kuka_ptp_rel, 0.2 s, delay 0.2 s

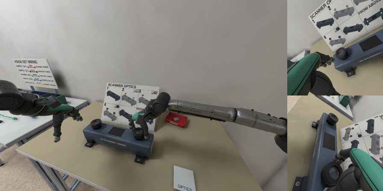R joints 101 25 -92 95 -97 53 -164, 517 71 118, 0 0 -100, 55 83 0, 70, tips 15 4 125, 24 90 126, 6 89 126, -10 40 66, -22 39 59. L joints 59 99 -38 127 82 -66 34, 442 354 193, 0 0 -100, -100 0 0, 96, tips 15 12 123, 21 -106 124, 4 -106 125, -13 -107 122, -28 -104 102. Torso joints 230. Base. Camera 159 10 475, 91 10 -40, 10 -100 -1

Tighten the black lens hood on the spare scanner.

R: PTP_REL {A1 0.02, A2 -0.01, A3 -0.01, A4 0.04, A5 -0.03, A6 0.01, A7 0.06}
R: GRIP(63.9)
R: SET_thumb({thumb_x 0.0, thumb_y 2.0, thumb_z 0.0})
R: SET_index({index_x 0.0, index_y -1.8, index_z 0.0})
R: SET_middle({middle_x 0.0, middle_y -2.5, middle_z 0.0})
L: PTP_REL {A1 0.01, A2 0.10, A3 -0.03, A4 0.03, A5 0.06, A6 0.08, A7 -0.02}
